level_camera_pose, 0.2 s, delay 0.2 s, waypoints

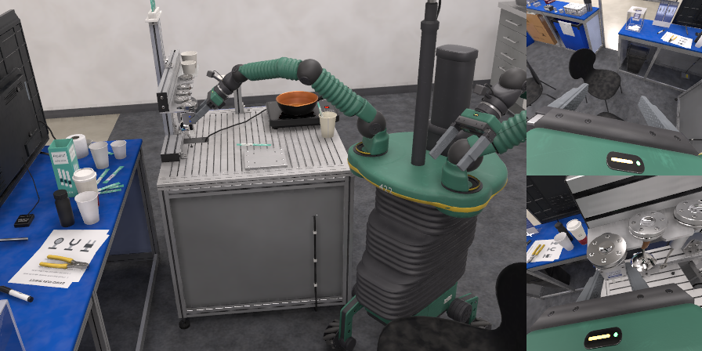R -321 802 2065, -76 65 -4, -6 0 100, 48. L 446 643 1270, -68 65 -34, -30 17 94, 110. Base. Camera 1035, -2 46 89, 100 5 0
R420701766424565496494500600048 L612661568432565466470517594110 B500500500

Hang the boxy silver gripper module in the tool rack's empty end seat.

R413700766424565495493499600038
